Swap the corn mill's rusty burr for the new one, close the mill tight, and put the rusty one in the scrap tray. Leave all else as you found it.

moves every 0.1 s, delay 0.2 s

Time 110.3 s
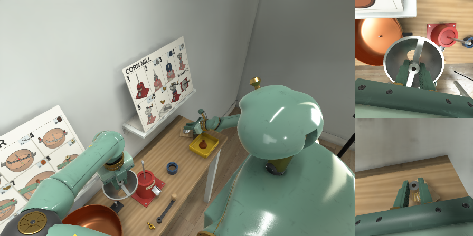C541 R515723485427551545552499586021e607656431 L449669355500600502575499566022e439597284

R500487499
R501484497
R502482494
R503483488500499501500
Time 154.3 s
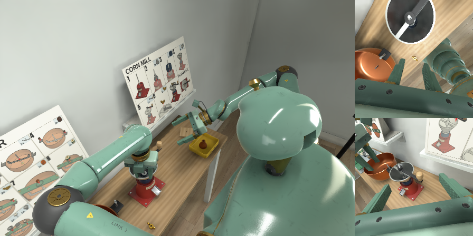C541 R500664412413547484481500598109e610610439 L470674366500600502600500494040e441604299

L505507475500481500500
L504513480500481500503
L503519487499482499500
L502524492499482499495
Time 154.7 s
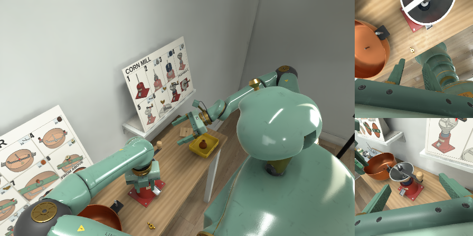C541 R500664412413547484481500598109e610610439 L471676353500600502597499523040e439601290

L501526495500482500500
L501525494500481500500
L502525494500481500500
L502526494500482500500
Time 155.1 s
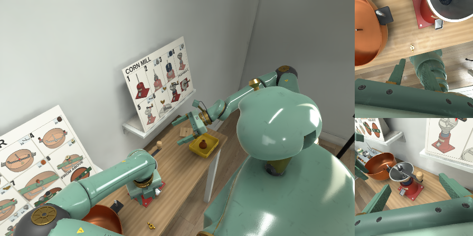C541 R500664412414547484481500598109e610610439 L472686349500600501587499549038e438605290

L502525495501482500500
L502524495501482500503
L502527495500485500500
L501530497500489500495e500524503
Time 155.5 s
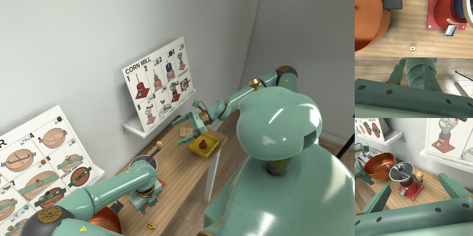C541 R500664412414547484481500598109e610610439 L472697346500600501570499571038e438610291

L501534499500494500500
L501537500
L500538500
L499536499
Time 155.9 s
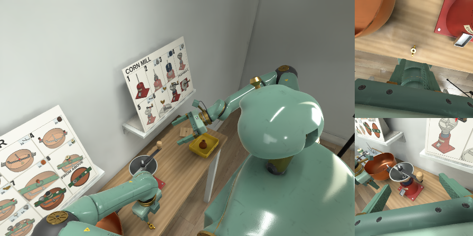C541 R500664412413547484481499598109e610610439 L472711345500600501556499583036e438620293

L499532499
L500528499
L500522499
L501516499
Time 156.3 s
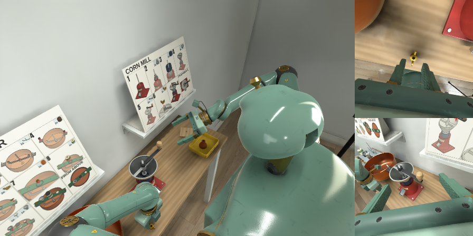C541 R500664412414547484481500598109e610610439 L472727344500600501556499583036e439632295

L501510500
L500506500
hold
hold
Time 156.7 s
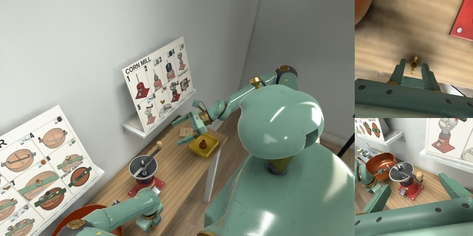C541 R500664412414547484481500598109e610610439 L472734344500600501557499582036e441637296

hold
L500501500500500500492
L499501500500500500464
hold
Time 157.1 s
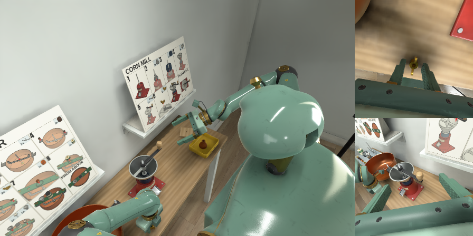C541 R500664412414547484481500598109e610610439 L472735344500600501557499582033e441638296

hold
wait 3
L500498500
L501495500
L501490499
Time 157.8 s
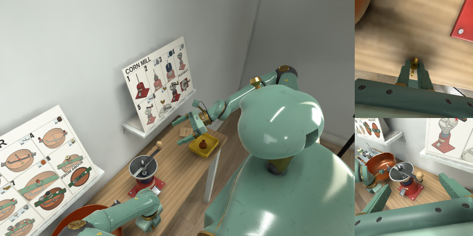C541 R500664412414547484481500598109e610610439 L472735344500600501557499582017e441638296

L500485499
L500479500
L500475500
L501471500
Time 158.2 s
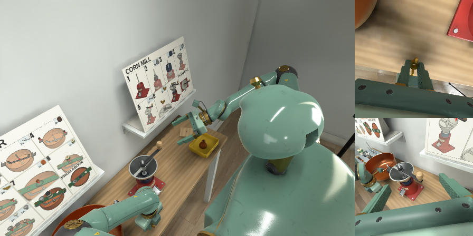C541 R500664412413547484481500598109e610610439 L472730344500600501557499582017e440635295

L501468500
L500465500
L499463500
L499463500500498500500
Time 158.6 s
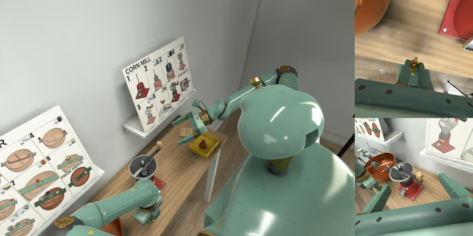C541 R500664412413547484481500598109e610610439 L472717344500600502557499582017e438627293

L499464501500494500500
L499465503500489500500
L499466504500485500500
L498466505499482500500
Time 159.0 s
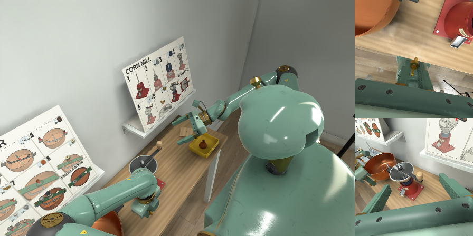C541 R500664412413547484481500598109e610610439 L472701345500600502551498586017e437615291

L499465505499481500500
L500466506500482500500
L499469507500482500500
L497476512500481500500
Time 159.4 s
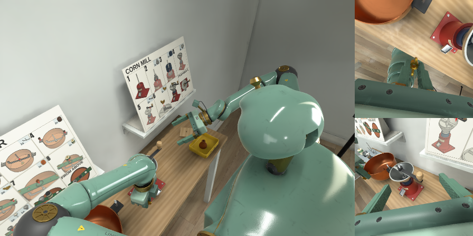C541 R500664412413547484481500598109e610610439 L471686346499600502526499596017e439603290

L496484517500481500500
L495490521500482499500
L494494524500482500500
L494496525501481500500
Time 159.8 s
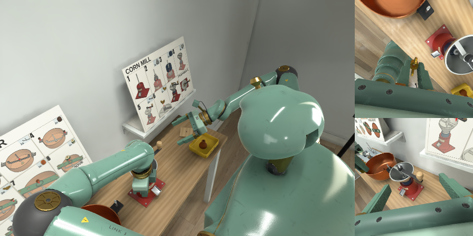C541 R500664412413547484481500598109e610610439 L470677352499600501498499600017e442595292

L494496525501481500500
L495496525501482500500
L495496525501482501500
L496495525500481501500
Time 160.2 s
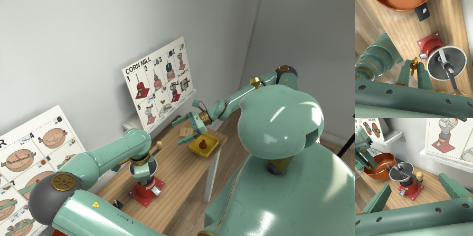C541 R500664412414547484481500598109e610610439 L467675362499600501470499595017e445593300

L496495525500482500500
L496496525501482500500
L496497524501481500500
L497499523501482500500
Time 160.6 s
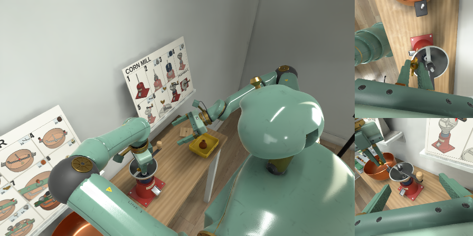C541 R500664412414547484481500598109e610610439 L465673373499600500445499583017e450592309

L497501522500483500500e518495521
L497502518500485500500e521491520
L498503515501488501500e518493516
L499505510501492501500
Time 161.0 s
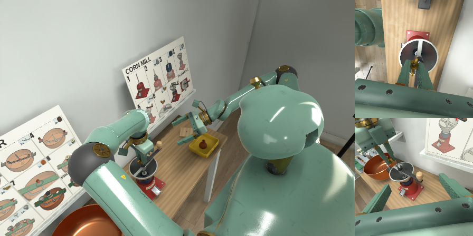C541 R500664412414547484481500598109e610610439 L464674383499600500424499565017e456591318

L499506506501495500500e507500508
L500507502
L500504500
hold
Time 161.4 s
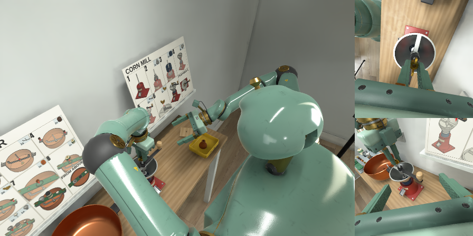C541 R500664412413547484481500598109e610610439 L464676387499600501418498557017e462590323

L500500499
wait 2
L500500500
L500501500
L499502500
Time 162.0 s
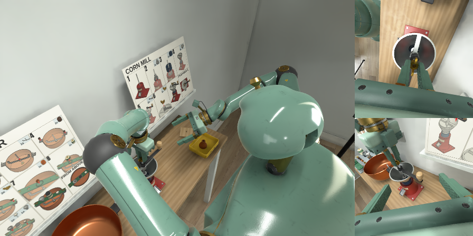C541 R500664412414547484481500598109e610610439 L464677387499600501418498557017e462590323

L499503500
L499504499
L500505499
L500505499
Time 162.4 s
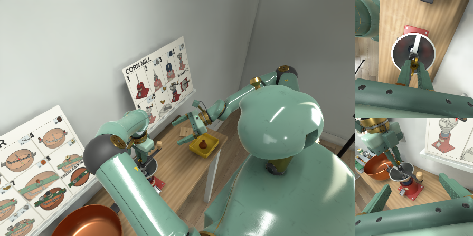C541 R500664412414547484481500598109e610610439 L463679387499600501418498557017e462591324

L500504500
L500503500
L500502499
hold
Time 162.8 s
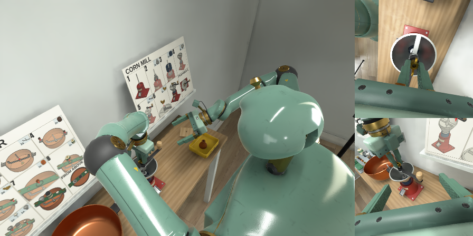C541 R500664412414547484481500598109e610610439 L463681387499600501418498557017e461593324

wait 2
L500500500
L500501500
L500503499
L499503499
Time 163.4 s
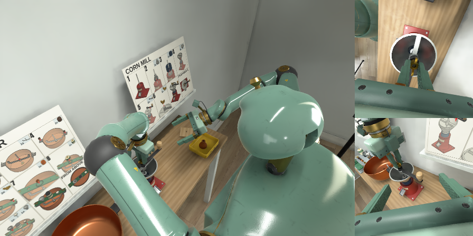C541 R500664412413547484481500598109e610610439 L463681387499600501418498557017e461593324

L499503499
hold
hold
hold
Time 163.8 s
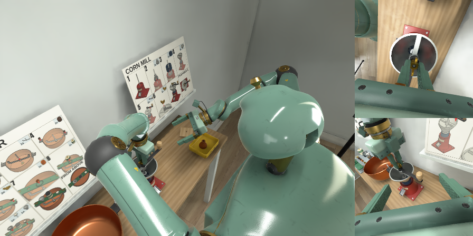C541 R501664412413547484481500598109e610610439 L464682387499600501418498557017e461594325

L499502499500509500500
L499502499500520501500
L499502499500534501500
L499503499499547500500e486520493
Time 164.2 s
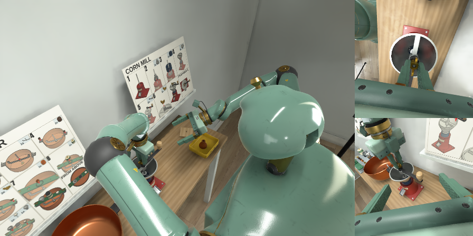C541 R501664412413547484481500598109e610610439 L463682387499600501423498564017e461594324

L498503499499552501500
L498503500500552501500
L498503500500553500500
R499500500 L498503500500553501500
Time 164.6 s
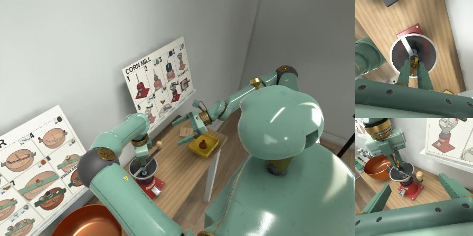C541 R501664412413547484481500598109e610610439 L463682388499600501481499598017e456601322

L498503500500553501500
L498503500500553501500
L498503501500553501500
L498503501500553501500
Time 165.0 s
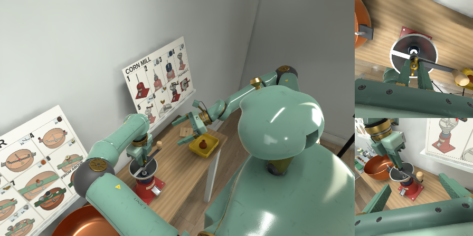C541 R500664412413547484481500598109e610610439 L463682389500600502557499582017e452608320

L498503501500553501500
L499503501500553501500
L499502502500553501500
L499502502500553501500
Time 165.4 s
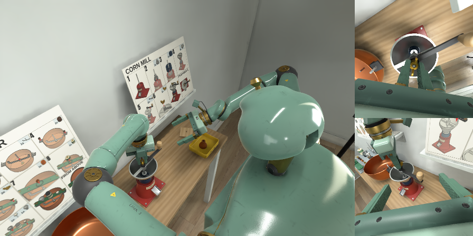C541 R500664412413547484481500598109e610610439 L463682390501600501599499517017e450614318

L500502502500553501500
L500502501500553501500
L501502501500553500500
L501502501500553500500e500511500
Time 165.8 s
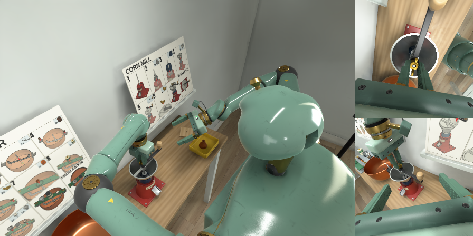C541 R500664412414547484481500598109e610610439 L465682390501600500581499442017e450621318

L502502501501553500500
L502502501500553500500
L502502500500553500500
L502502500500553500500
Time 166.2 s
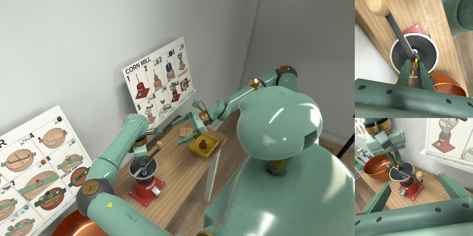C541 R500664412414547484481500598109e610610439 L465682389501600499516499401017e449625317

L502502500500554500500
L502501500500554500500
L502501499500553500500
L502501499500553500500
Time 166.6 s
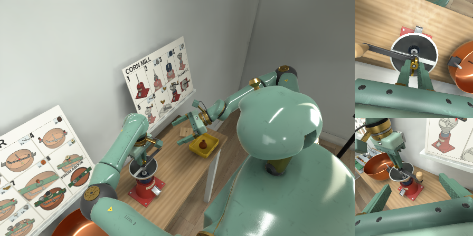C541 R500664412414547484481500598109e610610439 L465682388499600499440499420017e450631318

L501501499500553500500
L501501499500553500500
L501501498500553500500
L500501498500551500500
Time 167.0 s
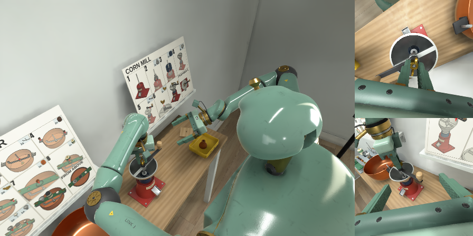C541 R500664412414547484481500598109e610610439 L465682387499600500401499486017e451636318

L500501498500540501500
L499501498500527501500
L499501498500514500500
L499501498500505501500
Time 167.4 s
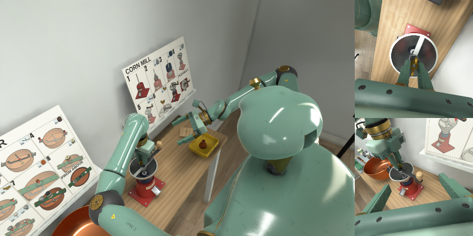C541 R500664412413547484481500598109e610610439 L464682387499600501413499549017e453641318

hold
hold
L499500499500500500540
L499499499500499500540
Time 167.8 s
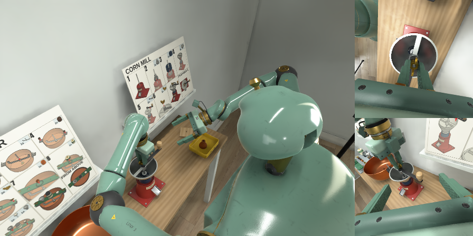C541 R500664412413547484481500598109e610610439 L464682387499600501417499556017e453641318

L499498499500491501520
L500499500500481501500
L501500500500466500500
L500500499500454500500
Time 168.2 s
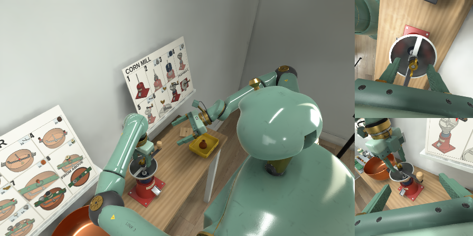C541 R500664412414547484481500598109e610610439 L463682387498600500412498548060e453641318

L500499499500449500500
L501499500501448500500
L500499500501448500500
L499499499500447499500
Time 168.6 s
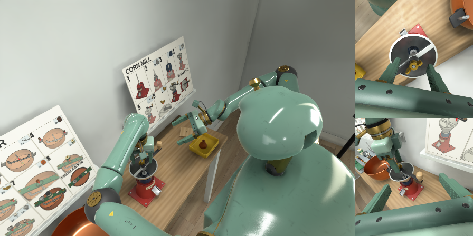C541 R500664412414547484481500598109e610610439 L465682387498600499402498482060e451637318

L500499499500447499500
L500499500500448500500
L500500500500448500500
L501500500500448500500
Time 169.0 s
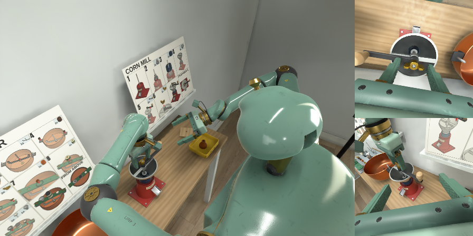C541 R500664412414547484481500598109e610610439 L466682388500600499445499417060e450631317

L500499499500448500500
L500499499500448500500
L500499500501448500500
L501499500501448500500
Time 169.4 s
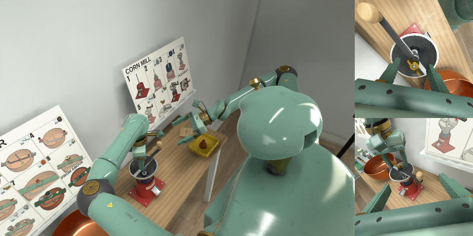C541 R500664412414547484481500598109e610610439 L466682389500600499520499402060e450626318

L501500499500448499500
L501500500500448499500
L500499500500448500500
L500499499500448500500
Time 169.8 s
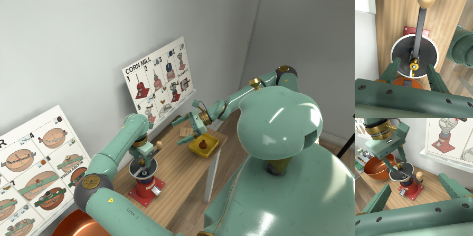C541 R500664412413547484481500598109e610610439 L465683390501600500584499446060e449621318

L500499499501448499500
L500500500501448499500
L500500499500447500500
L501499499500448500500
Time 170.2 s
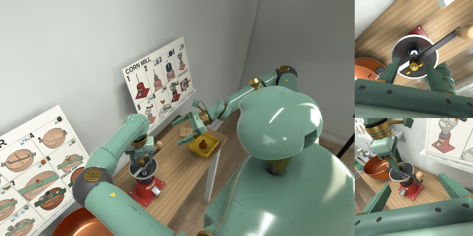C541 R500664412413547484481500598109e610610439 L463682390501600502598499522060e450615318

L501499500500448500500
L501499500500448499500
L500499500501448500500e507483505
L500499499501448500500
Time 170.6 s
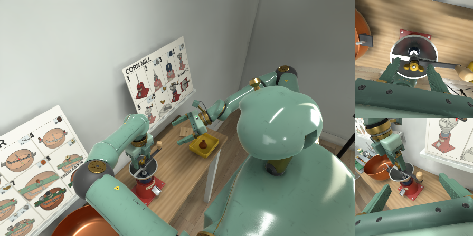C541 R500664412413547484481500598109e610610439 L462683389499600501553499585060e452609320

L501499499500448500500
L500499499500448499500
L500499500501448500500
L500499500500450500481
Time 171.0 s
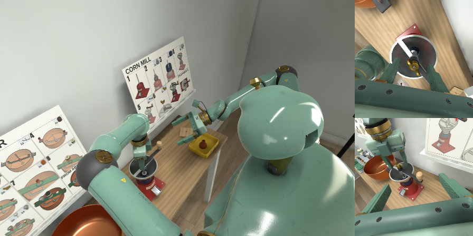C541 R500664412413547484481500598109e610610439 L462682388499600501477499597060e455602321

L501499499500461500500e510487505
L501499499500474500500e511486505
L500499500500486500500
hold
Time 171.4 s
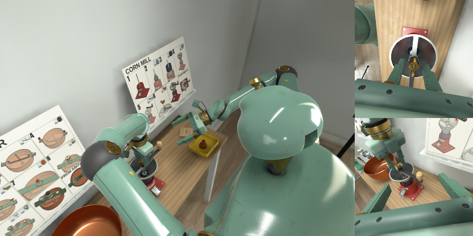C541 R500664412414547484481500598109e610610439 L463682387498600500422498563041e459597323

hold
hold
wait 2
L500499499500500500460
hold
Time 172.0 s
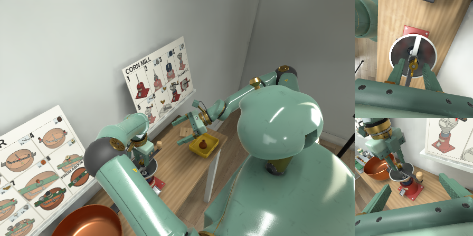C541 R500664412414547484481500598109e610610439 L463682387498600500417499556041e461594324

hold
L500500500
L500500500500505500500
L500500500500514500500
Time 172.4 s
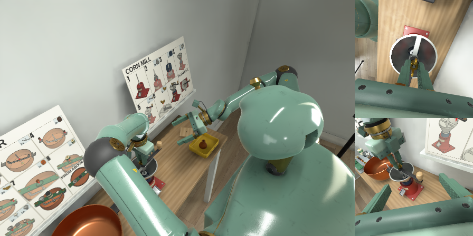C541 R500664412413547484481500598109e610610439 L463682387499600500417499556017e461594324

L500500500500527500500
L500500500500541500500e492509495
L500500500500549500500
L500500500500552500500e486521492
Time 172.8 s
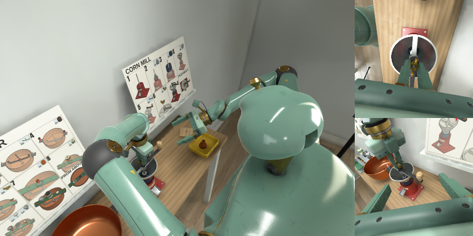C541 R500664412414547484481500598109e610610439 L463682387499600500432499573017e459596324

L500500500500552500500
L500500499500552500500
L500500499500552500500
L500501500500553500500
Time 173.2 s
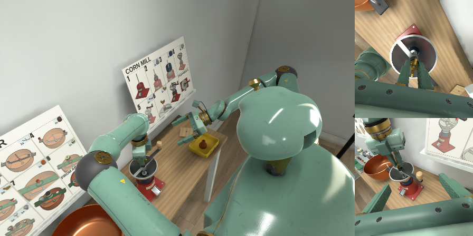C541 R500664412414547484481500598109e610610439 L462682388499600501501499600017e454604321

L500501499500553500500
L500501499500552500500
L500501499500552500500
L500501499500552501500
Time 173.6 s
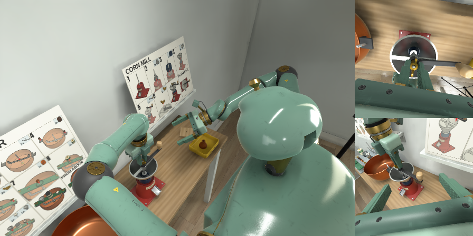C541 R500664412413547484481500598109e610610439 L462682390500600502573499569017e451611319

L500501499500552501500
L500501500500553501500
L500500500500553501500
L499500500500552501500e500510499
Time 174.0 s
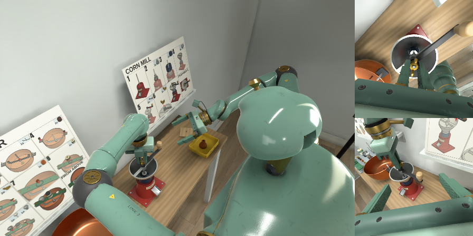C541 R500664412414547484481500598109e610610439 L464682391501600501600499497017e450617318

L499500499500552501500
L499500499500552501500
L499500500500552501500
L499500500500553501500
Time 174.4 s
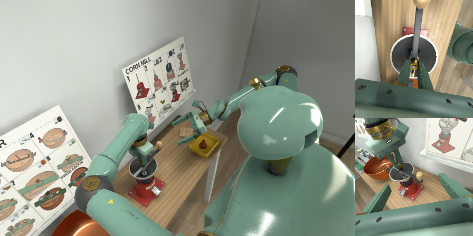C541 R500664412413547484481500598109e610610439 L465682390501600500568499427017e449623318

L499500500500553501500
L499501500500552501500
L499501500500552501500
L499501500501553501500
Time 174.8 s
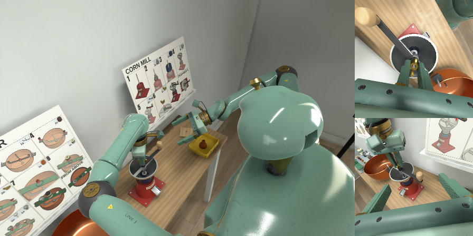C541 R500664412413547484481500598109e610610439 L466682389501600499495499400017e450629317

L499501500501553501500
L499501500500552501500
L499501500500552501500
L500501500500552501500
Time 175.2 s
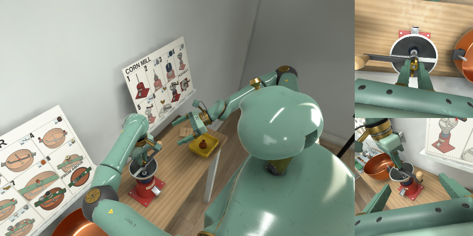C541 R500664412413547484481500598109e610610439 L466682387500600499425499434017e451634317

L500501500500552500500
L500501500500553500500
L500501500500546500500
L500501500500533500500
